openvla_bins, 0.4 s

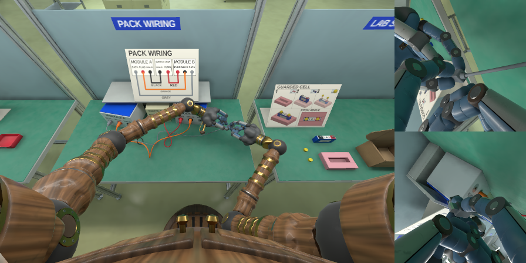R 221 -29 924, -63 -38 67, -76 48 -44, 0, tips 0 34 114, 16 0 180, -1 -8 139, -15 0 180. L 183 -39 926, 84 39 38, -53 72 44, 0, tips 0 -35 115, 25 0 179, -1 8 139, -25 0 179. Base. Head 0 56. Camera 878, 0 -56 -83

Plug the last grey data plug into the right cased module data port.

128 128 128 128 128 128 0 128 128 128 128 128 128 128 128 128 128 128 128 134 131 130 127 127 128 0 128 128 128 128 128 128 128 128 128 128 128 128 128 128 128 128 128
